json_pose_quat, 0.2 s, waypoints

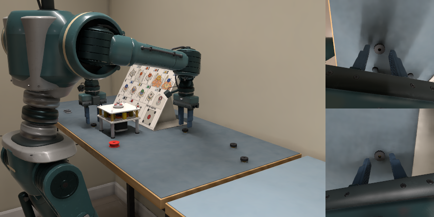R 560 -84 40, -1 0 -100, 9 100 0, 42. L 322 246 32, 0 0 -100, 99 -17 0, 43. Base. Camera -480 -1050 455, 67 71 -24, 73 -69 0
{"right": {"position": [0.560, -0.084, 0.040], "rotation": [0.004, -0.045, -0.999, 0.002], "gripper": 0.042}, "left": {"position": [0.322, 0.246, 0.032], "rotation": [0.000, 0.765, 0.644, -0.001], "gripper": 0.043}, "base": [0.000, 0.000, 0.000]}

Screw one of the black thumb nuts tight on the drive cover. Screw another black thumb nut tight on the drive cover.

{"right": {"position": [0.559, -0.084, 0.031], "rotation": [0.001, -0.045, -0.999, -0.001]}, "left": {"position": [0.322, 0.246, 0.030]}}
